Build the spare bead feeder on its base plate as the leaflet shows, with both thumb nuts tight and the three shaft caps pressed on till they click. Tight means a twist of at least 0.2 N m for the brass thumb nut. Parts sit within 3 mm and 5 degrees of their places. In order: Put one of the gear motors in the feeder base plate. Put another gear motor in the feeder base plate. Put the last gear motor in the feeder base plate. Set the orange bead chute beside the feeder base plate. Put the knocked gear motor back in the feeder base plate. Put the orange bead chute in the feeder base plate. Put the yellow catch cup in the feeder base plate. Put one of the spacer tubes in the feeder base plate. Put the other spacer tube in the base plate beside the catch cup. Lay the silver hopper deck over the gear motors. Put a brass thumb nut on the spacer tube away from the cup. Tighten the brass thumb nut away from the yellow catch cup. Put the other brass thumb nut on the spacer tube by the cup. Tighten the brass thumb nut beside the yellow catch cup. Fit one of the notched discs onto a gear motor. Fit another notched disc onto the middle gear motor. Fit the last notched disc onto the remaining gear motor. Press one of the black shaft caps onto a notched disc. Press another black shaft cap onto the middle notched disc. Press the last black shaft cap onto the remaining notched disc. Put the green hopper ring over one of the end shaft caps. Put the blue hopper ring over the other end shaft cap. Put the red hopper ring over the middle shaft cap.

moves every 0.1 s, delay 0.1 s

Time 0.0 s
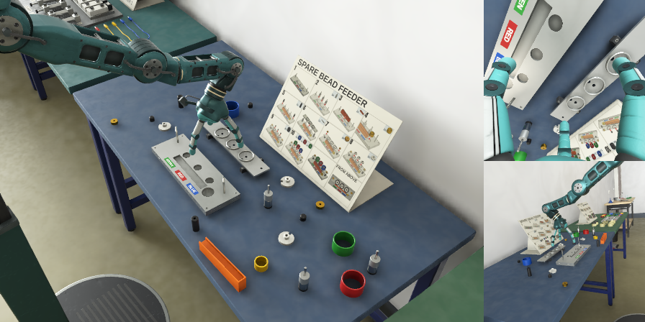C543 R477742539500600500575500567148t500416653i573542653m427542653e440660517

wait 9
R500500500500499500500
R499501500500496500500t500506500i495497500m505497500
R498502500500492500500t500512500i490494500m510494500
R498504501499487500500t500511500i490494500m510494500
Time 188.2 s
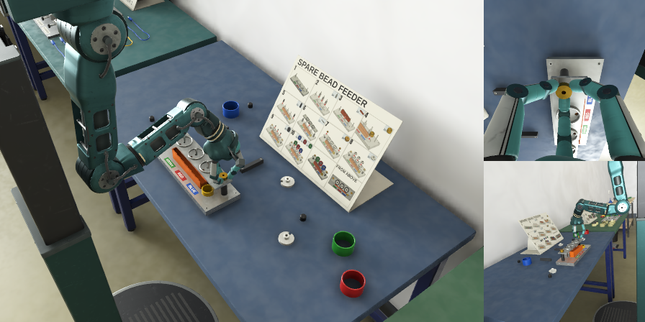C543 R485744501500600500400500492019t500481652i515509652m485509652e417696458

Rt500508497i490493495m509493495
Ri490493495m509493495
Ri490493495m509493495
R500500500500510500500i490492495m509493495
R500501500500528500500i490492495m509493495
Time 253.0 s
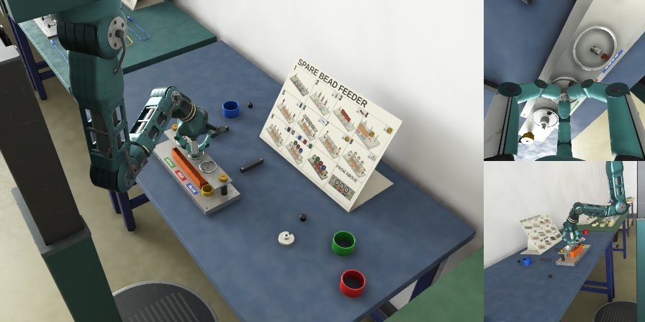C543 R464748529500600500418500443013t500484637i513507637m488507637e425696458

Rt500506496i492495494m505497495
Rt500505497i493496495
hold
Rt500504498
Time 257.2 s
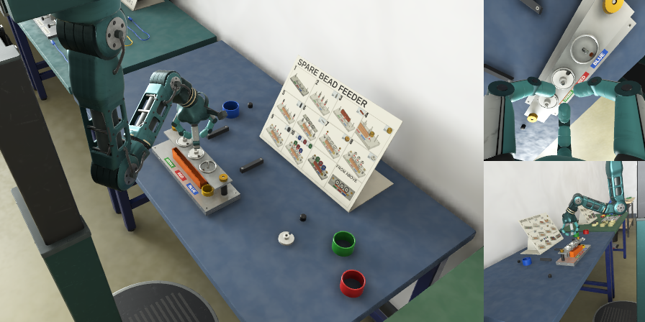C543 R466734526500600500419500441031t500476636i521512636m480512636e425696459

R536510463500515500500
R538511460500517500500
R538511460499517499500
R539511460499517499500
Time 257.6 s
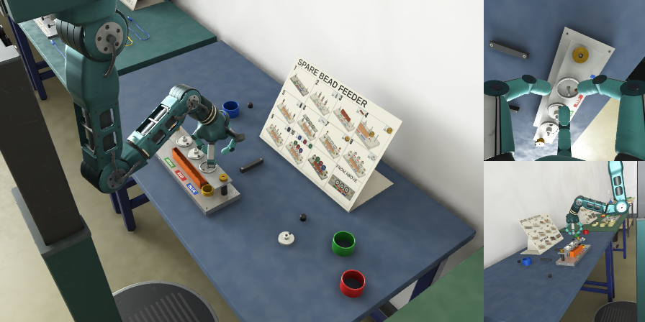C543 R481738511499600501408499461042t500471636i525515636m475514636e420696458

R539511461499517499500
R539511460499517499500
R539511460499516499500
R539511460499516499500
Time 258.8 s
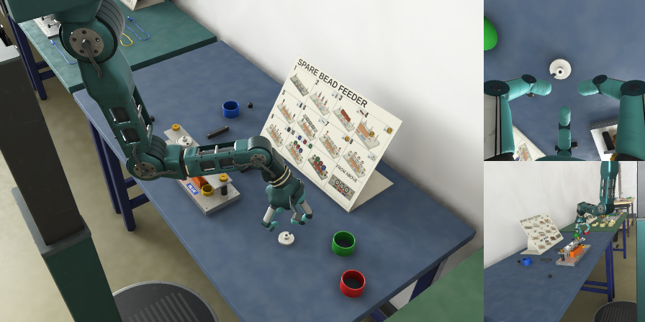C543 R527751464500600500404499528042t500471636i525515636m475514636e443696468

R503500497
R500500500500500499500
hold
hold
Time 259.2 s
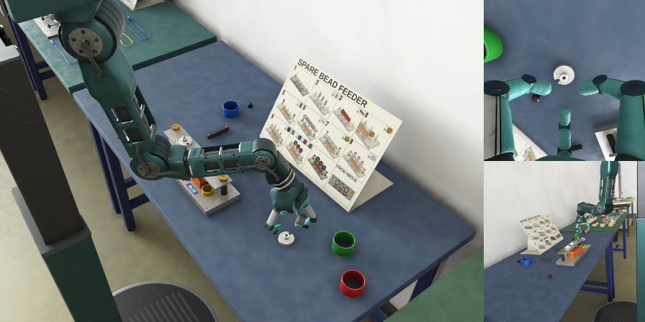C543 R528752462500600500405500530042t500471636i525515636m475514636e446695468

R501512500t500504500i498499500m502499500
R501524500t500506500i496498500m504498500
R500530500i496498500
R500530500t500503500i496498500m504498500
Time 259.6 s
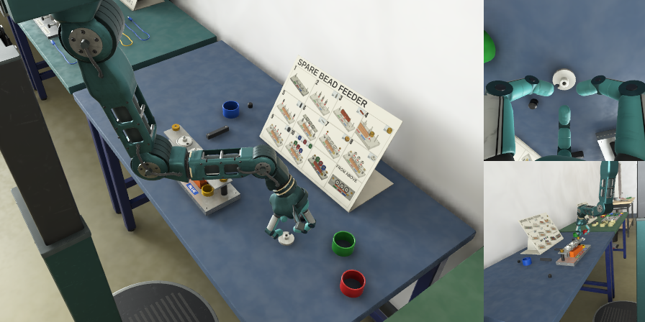C543 R529758462500600500405500530035t500475636i523513636m477513636e446695468

R500522500t500502500i496498500m504498500
R500512500t500503500i496498500m504498500
Rt500503500i496498500m504498500
R500501500t500503500i496498500m504498500
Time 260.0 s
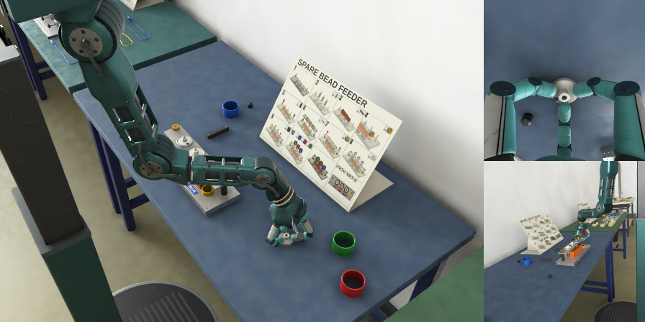C543 R529767462500600500405500530026t500479636i519511636m482511636e447695468

Rt500503500i496498500m504498500
Rt500504500i496498500m504498500
Rt500504500i496498500m504498500
Rt500504500i496498500m504498500
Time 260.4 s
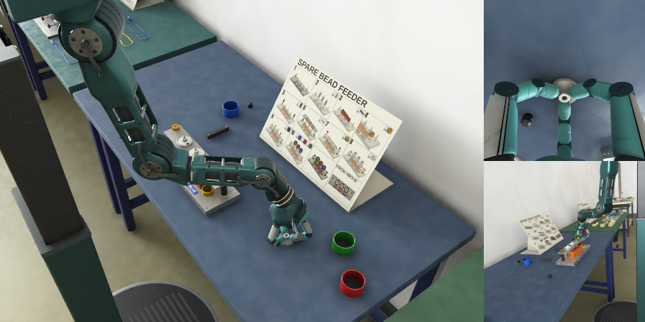C543 R529767462500600500405500530016t500483636i514508636m486508636e447695468

Rt500504500i496498500m504498500
Rt500499500i499500500m501500500
R500499500t500501498i496498497m504498497
R499497500t500504496i493496494m507496494
R497488503t500506495i492495493m508495493
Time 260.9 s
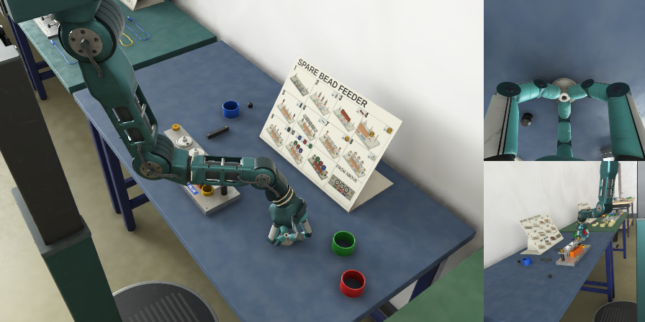C543 R528766462500600500405500530013t500484636i512507637m488507637e447695468

R492479508t500506497i493496495m507496495
R482474518
R472473526500501500500
R467477531t500505497
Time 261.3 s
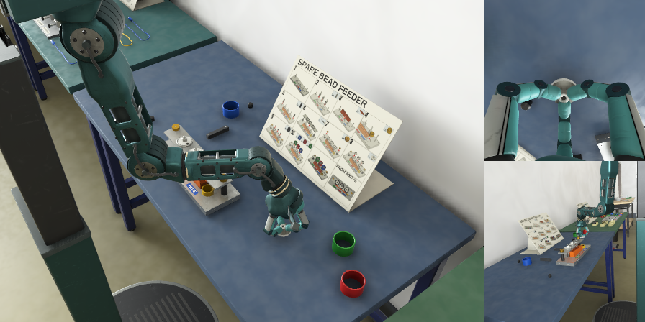C543 R525759466500600500405500530011t500486635i512507636m489506635e442696469

R465480533
R465483533500501501500
R465483534
R465484534
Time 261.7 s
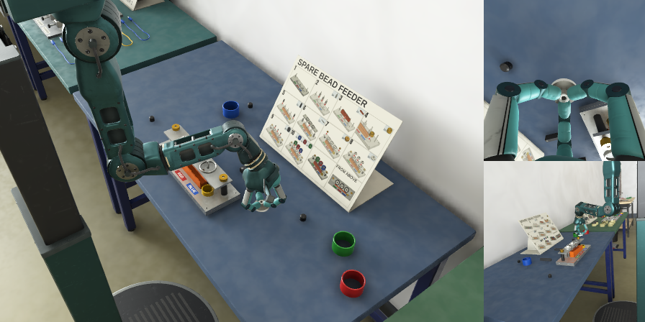C543 R510749480501600500405501531011t500486635i512507636m489506636e429697468

R465484534
R465483534
R464483534500501501500
R464484534
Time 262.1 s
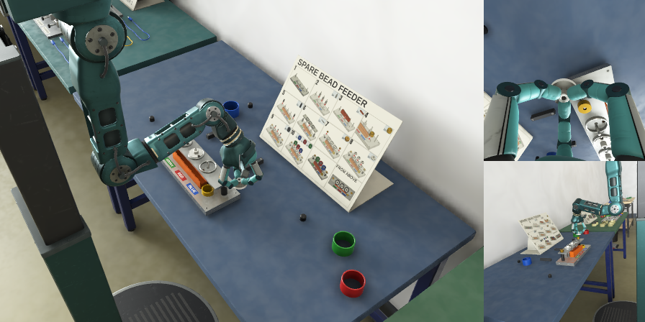C543 R495742494501600500405501531011t500486635i512507636m489506636e423697464

R465486534
R468491532501501501500
R471497529
R479506521
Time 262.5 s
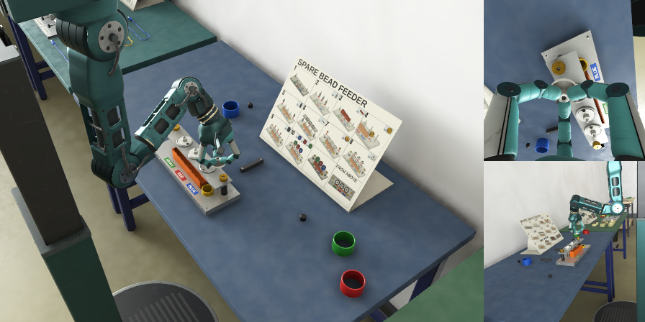C543 R480736508501600500406501533011t500486635i512507636m489506636e425697463

R488512512
R495509505
R499504502
hold
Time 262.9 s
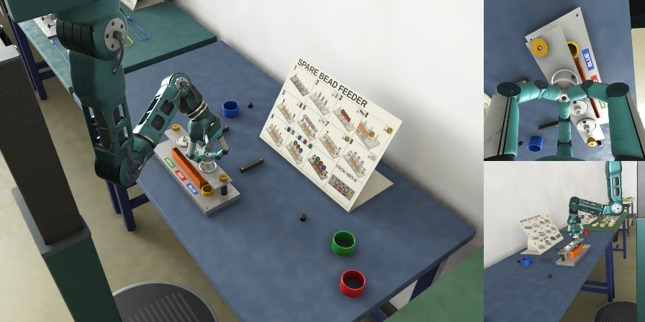C543 R474739514500600500406501533011t500486635i512507636m489506636e427697463

hold
hold
R500501500
R500503500
R499505500
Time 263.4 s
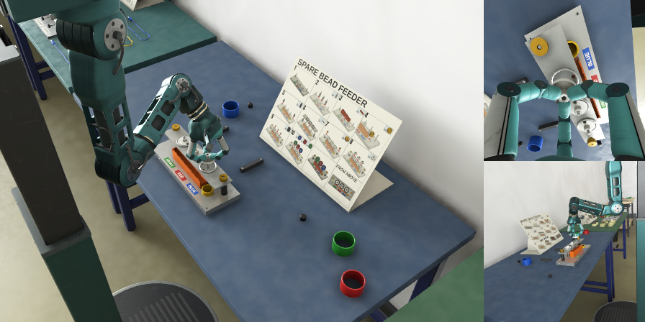C543 R474739514500600500406500533011t500486635i512507636m489506636e427697463

R499506500
R500506500
R500505500
R500505500
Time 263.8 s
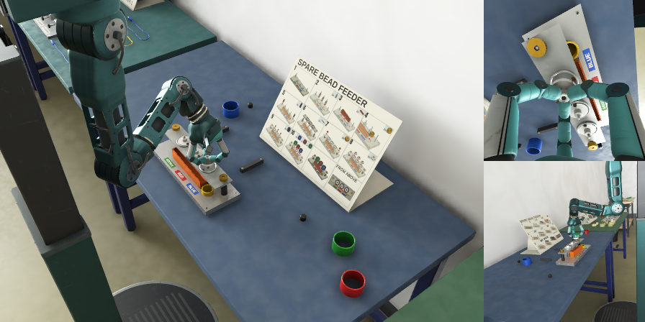C543 R474742514500600500406500533011t500486635i512507636m489506636e426697463

R500505500
R500505500
R500505500
R500505500
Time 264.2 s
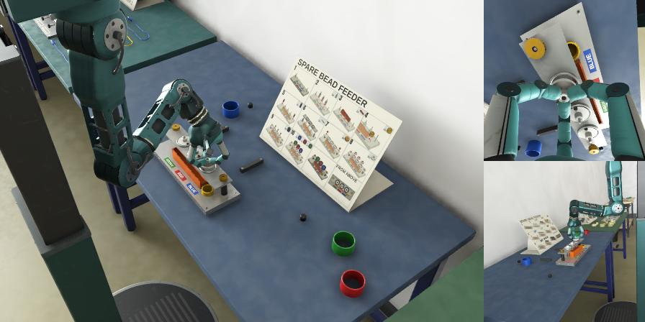C543 R474744514500600500406500533011t500486635i512507636m489506636e426697463

R500506500i493495495m507495495
R500506500
R500505500
R500505500
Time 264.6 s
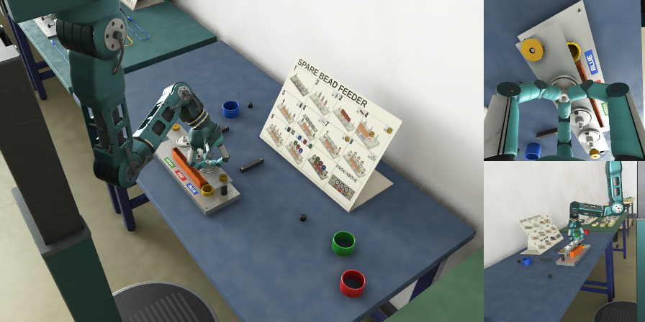C543 R474747514500600500406500533011t500486635i512507636m489506636e426697462

R500505500
hold
R501499500
hold
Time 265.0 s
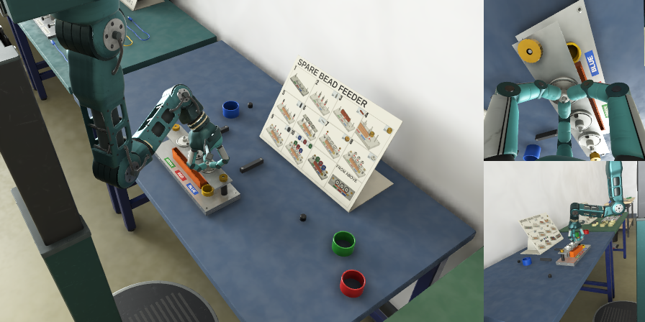C543 R473748514500600500406500533011t500486635i512507636m489506636e426697462

hold
hold
hold
hold
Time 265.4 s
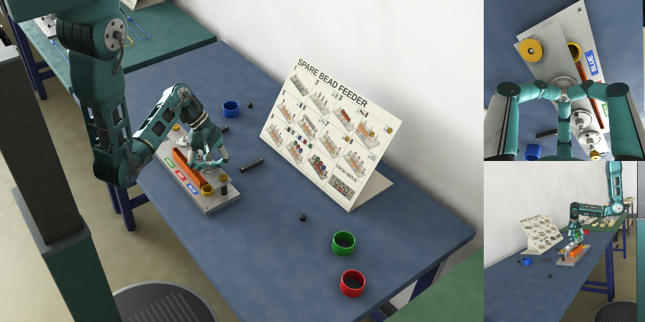C543 R473747514500600500406500533011t500485635i512507636m489506636e426697462

R500501500
R500503500i493495495m507495495
R500504500i493495495m507495495
Ri493494495m507495495
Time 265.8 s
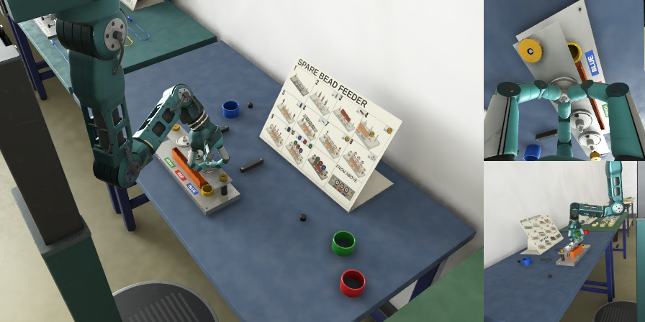C543 R473748514500600500406500533011t500486635i512507636m489506636e426697462

Ri493494495m507495495
Ri493494495m507495495
Ri493494495m507495495
R500500500500508500500i493494495m507495495
R501500500500521500500i493494495m507495495
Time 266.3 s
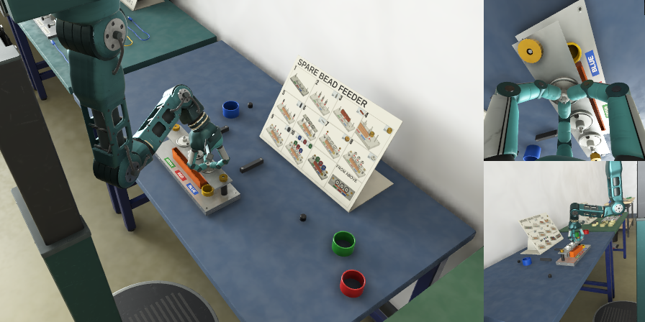C543 R473748514500600500406500534011t500485635i512507636m489506636e426697462

R501501501500530500500i493494495m507495495
R501501500499534500500i493494495m507495495
R501500500499526500500i493494495m507495495
R501500500500512500500i493494495m507495495
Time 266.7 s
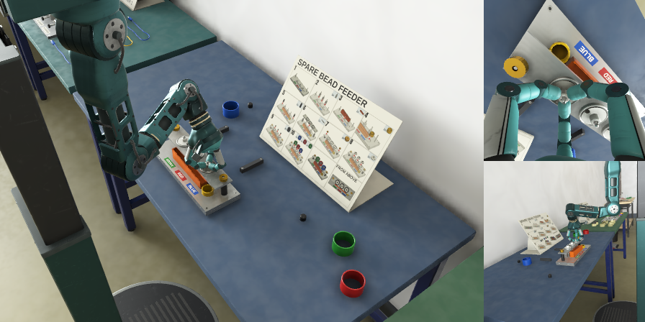C543 R474748514500600500429500571011t500485635i512507636m489507636e429697468

R500500500500503500500i493494495m507495495
Rt500505498i493494494m507495495
Ri493494494m507494495
Rt500502498i496497497m504497497
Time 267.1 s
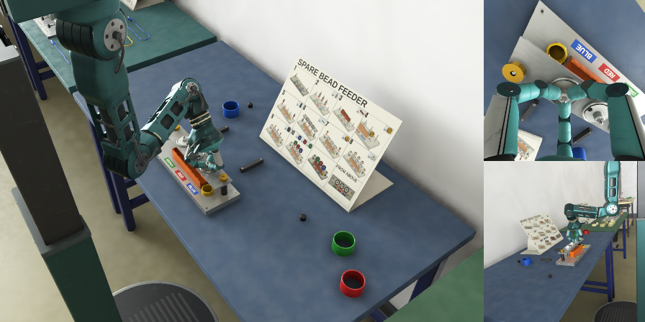C543 R474748514500600500434500575011t500485636i512507636m489506636e430697470

Rt500500499i499500500m501500500
Rt500499500i501500500m499500500
Rt500499500i502501500m498501500
Rt500498500i502501500m498501500
Rt500497500i503501500m497502500
Rt500494500i507504500m493504500
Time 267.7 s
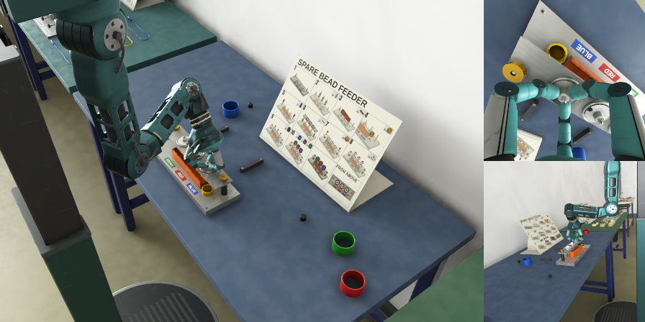C543 R474748514500600500433500575015t500483636i513508636m487508636e430697470

Rt500496500
Ri504502501m496502501
hold
Rt500499501
hold
R500500500
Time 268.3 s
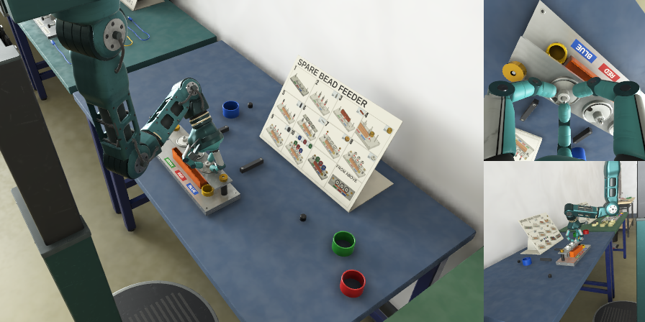C543 R474748514500600500433500575027t500478636i519511636m481511636e430697470

R500498500
R500498500500490500500
R500499500500471500500
R500500500500457500500
R500500499500453500500
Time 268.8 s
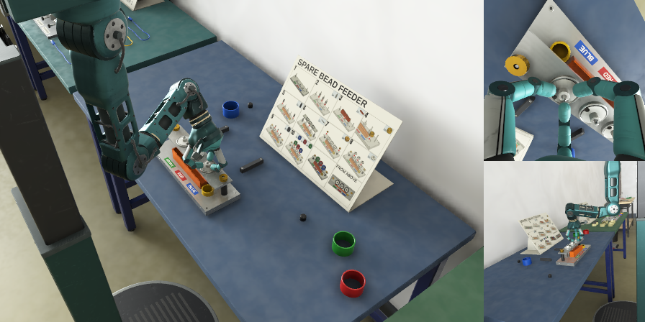C543 R474748515500600500420500560028t500478637i519511637m481511637e429697467

R500499499501453500500
R500500500501453500500
R500500500501453500500
R500500500501453500500
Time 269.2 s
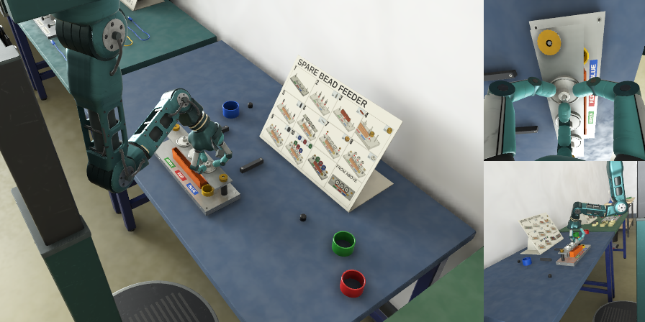C543 R474748514499600499400499494028t500478637i519511637m481511637e423696457

R500499500501465499500
R500499499501483499500
hold
hold
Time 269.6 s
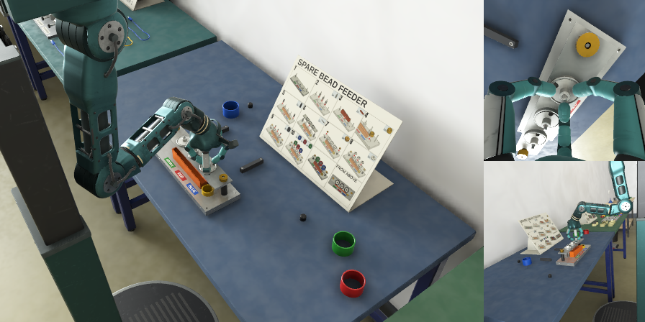C543 R473747514500600500415500447028t500478637i519511637m481511637e418695454

hold
Rt500505500i495497500m504497500
hold
Rt500505500m505497500
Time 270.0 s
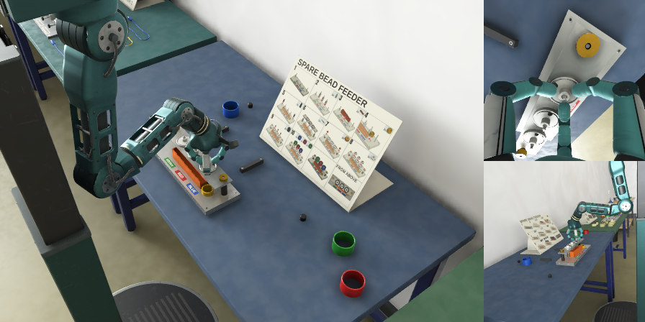C543 R473747514500600500415500447023t500480637i517510637m483510637e417695453

Rt500504500i495497500m505497500
Rt500504500i495497500m505497500
Rt500504500i495497500m505497500
Rt500500499i498499499m502499499
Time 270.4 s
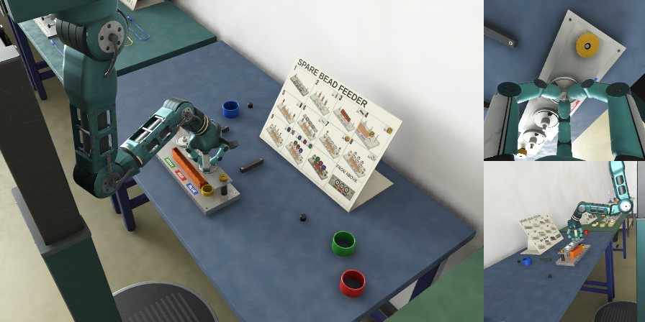C543 R473747514500600500415500447012t500485637i512507637m488507637e417695453

Rt500502497i495497495m505497495
Rt500505495i492495493m508496493
Rt500504497i494496495m506497495
Rm505497497
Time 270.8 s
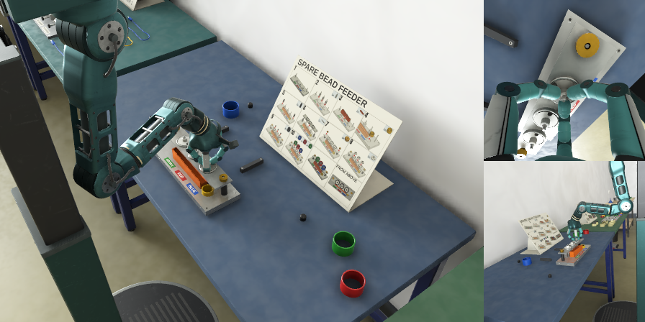C543 R473748514500600500415500447011t500485636i512507636m489506636e417695453

hold
hold
hold
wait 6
R500501500500510500500
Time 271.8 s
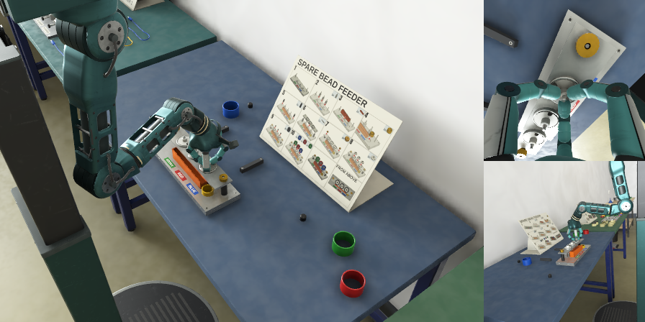C543 R473747514500600500415500447011t500485636i512507636m489506636e417695453

R500501500500529500500
R500500501500542500500
R500500501500546500500t500504498i493495495m506496495
R501500501500547500500t500505497i493495494m507495494
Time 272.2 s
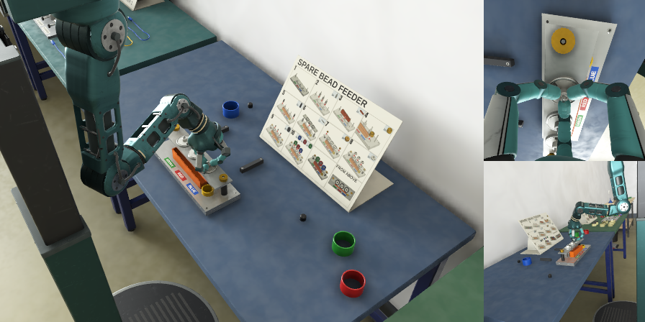C543 R473748514500600500401500489011t500485636i511507636m489506636e421696455

R501500501499547500500i492495494m507495494
R501500501499547500500i492495494m507495495
R501500500500546500500i492495494m507495495
R501500500500536501500i492494494m507495495
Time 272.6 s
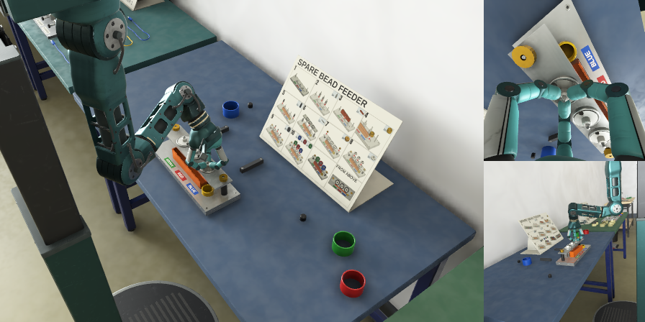C543 R474748514501600500417500556011t500485636i511507636m489506636e427697465

R500500500499518501500
R500500500
hold
hold
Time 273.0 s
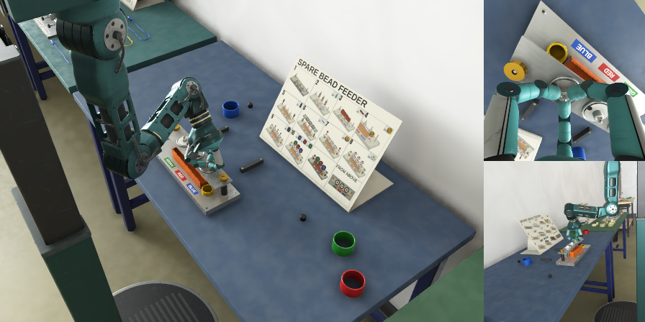C543 R474748514500600500433501574011t500485636i512507636m489506636e430697470

Rt500503499i496497497m504497498
Rt500501500i499500500m501500500
Rt500499500i501500500m499500500
Rt500498500i501501500m499501500
Rt500497499i502501499m498501499
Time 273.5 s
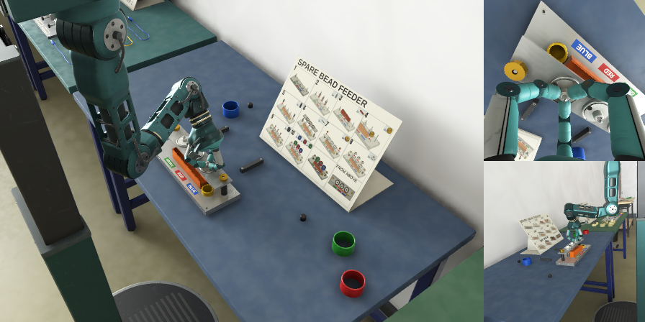C543 R474748514500600500433500574013t500484636i513507637m488507637e430697470

Rt500497499i502501499m498501499
Rt500495500i506504500m494504500
hold
hold
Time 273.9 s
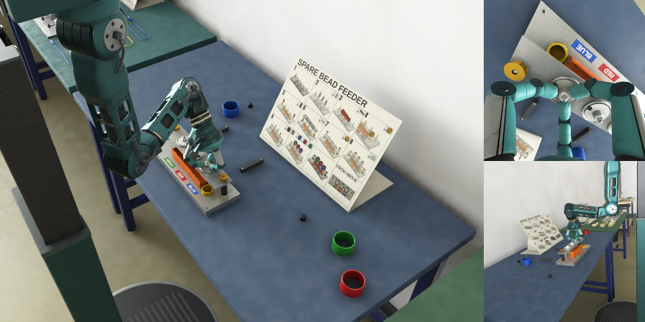C543 R474748514500600500433500574022t500480636i517510636m484509636e430697470

hold
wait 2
R500498500
R500496500
R500493500500498500500
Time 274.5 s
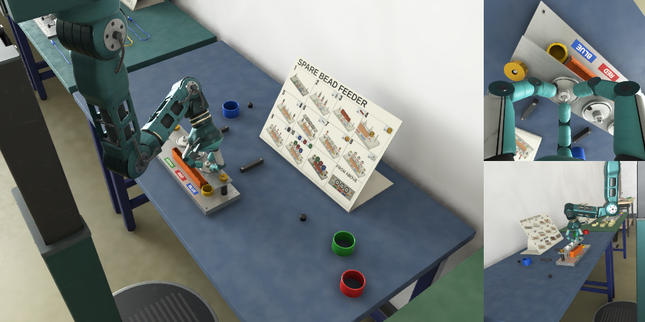C543 R474747514500600500433500574028t500478636i520511637m481511636e430697470

R500491500500495500500
R500487500500492500500
R500482500500489500500
R500480500500488500500
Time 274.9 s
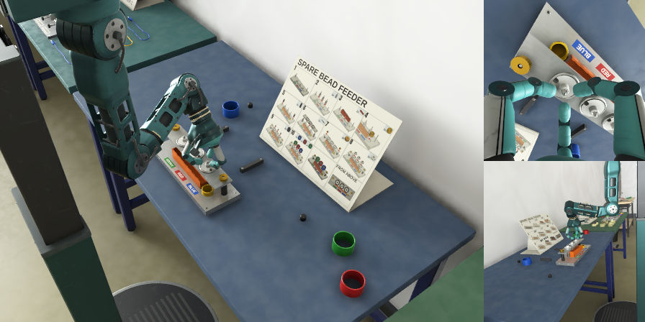C543 R474743514500600500428500569028t500478636i520511637m481511636e430697470

R500481500500488500500
R500484500500490500500
R500488500500493500500
R500493499500496500500
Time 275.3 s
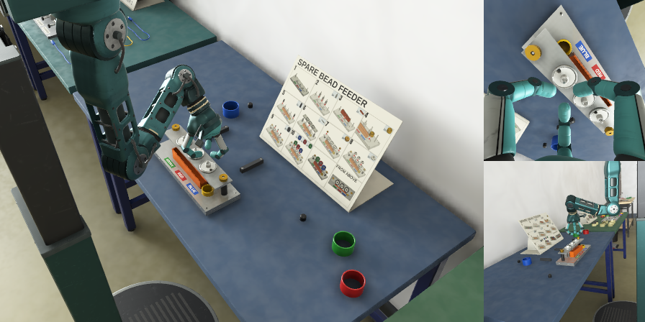C543 R474735515500600500417500556028t500478636i520511637m481511636e430697469

R500497499500498500500
R500500500
hold
hold
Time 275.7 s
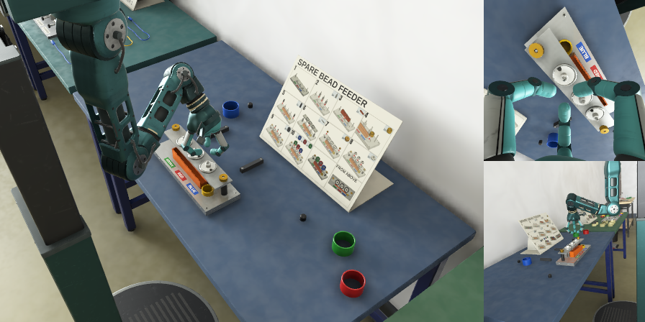C543 R474733514500600500415500553028t500478636i520511637m481511636e429697468

hold
R500509500500496500500
R500518499500491500500
R500524499500488500500
R500527499500486500500
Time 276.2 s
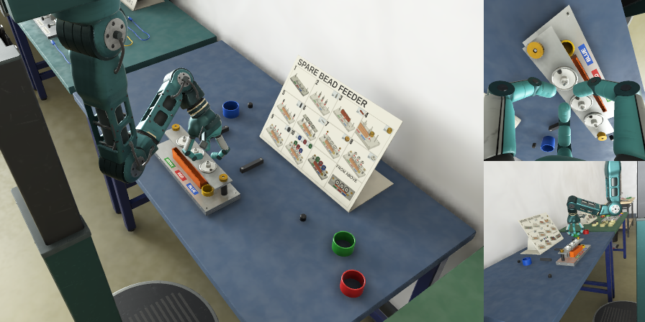C543 R474738514500600500411500545028t500478636i520511637m481511636e428697467

R500523499501488500500
R500516500501491500500
R500509500
R500503500
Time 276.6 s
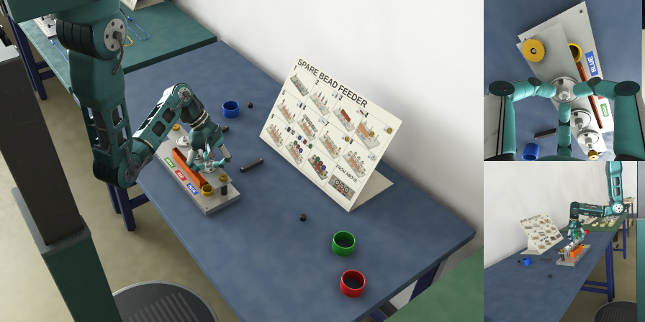C543 R474747514500600500405500530028t500478636i520511637m481511636e426697462

R500500500
hold
Rt500503501i498499500m502499500
Rt500505501i496497500m504498500
Rt500505500m504498500
Rt500504500i496497500m504498500
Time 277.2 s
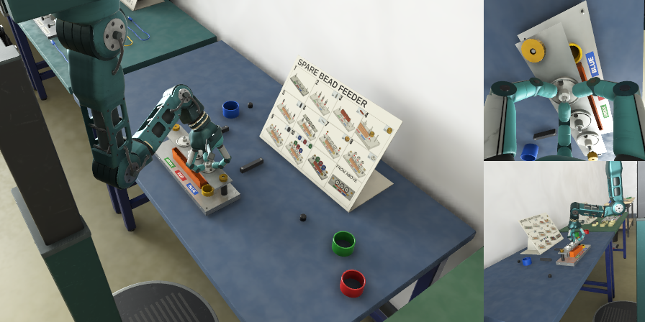C543 R474748514500600500405500530024t500481637i518510637m483510636e426697462

Rt500504500i496497500m504498500
Rt500504500i496497500m504498500
Rt500504500i495497500m504497500
Rt500500499i498499499m501499499
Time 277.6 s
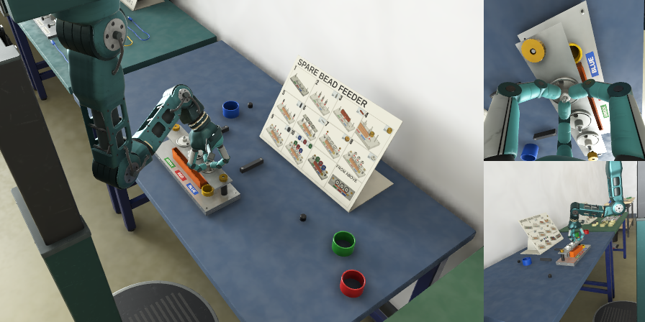C543 R474748514500600500405500530013t500486637i513508637m487508637e426697462

Rt500502497i496497496m504497496
Rt500505495i493496493m508496493
Rt500506496i492495494m508495494
hold
